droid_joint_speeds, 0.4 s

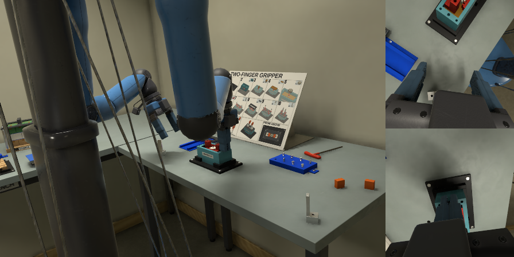R joints -30 0 104 0 -105 130, 390 -39 875, 0 0 -100, -98 17 0, 4. L joints 15 -14 120 27 -105 -84, 359 190 908, 11 -43 -90, -97 -25 0, 80. Torso joints 753. Base. Camera -410 -699 1238, 68 68 -27, 68 -72 -10

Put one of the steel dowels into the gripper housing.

[0.00, 0.00, 0.00, 0.00, 0.00, 0.00, 0.79, 0.00, 0.00, 0.00, 0.00, 0.00, 0.00, 0.14, 0.000, 0.000, 0.000, 0.000]
